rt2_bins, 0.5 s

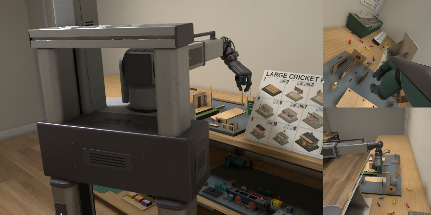R 719 -150 146, 2 -1 -100, -40 -92 0, 15, tips 15 32 122, 24 62 123, 7 63 123, -9 32 78, -18 32 70. Base. Camera -973 -522 550, 87 41 -27, 42 -91 -5

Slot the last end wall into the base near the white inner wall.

0 161 53 112 129 130 128 213 128 128 128 128 128 128 128 128 128 128 128 128 128 128 128 128 128 128
